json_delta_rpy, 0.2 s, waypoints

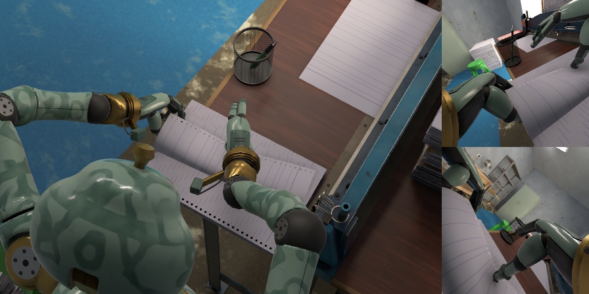R 490 105 72, 41 23 -89, 78 43 46, 81, tips 13 -10 103, 18 89 104, 3 90 105. L 447 223 33, 1 -46 -89, -100 -1 -1, 25, tips 14 -13 105, 13 -64 106, 5 -37 61. Camera -34 -206 1309, 35 23 -91, 54 -84 -1

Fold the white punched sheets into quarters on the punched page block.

{"right": {"position": {"x": 1.8, "y": -0.1, "z": -2.1}, "rotation": {"roll": -0.2, "pitch": -0.1, "yaw": -0.2}, "thumb": {"thumb_x": 0.1, "thumb_y": -0.3, "thumb_z": 0.1}, "index": {"index_x": 0.0, "index_y": -0.1, "index_z": 0.0}, "middle": {"middle_x": 0.0, "middle_y": -0.1, "middle_z": 0.0}}, "left": {"position": {"x": -0.3, "y": 0.0, "z": -1.8}, "rotation": {"roll": 0.1, "pitch": 0.1, "yaw": 0.0}, "grip": 0.30, "thumb": {"thumb_x": -1.3, "thumb_y": -0.5, "thumb_z": -0.1}, "index": {"index_x": -1.1, "index_y": -0.2, "index_z": 0.0}, "middle": {"middle_x": 0.1, "middle_y": -0.1, "middle_z": -0.7}}}
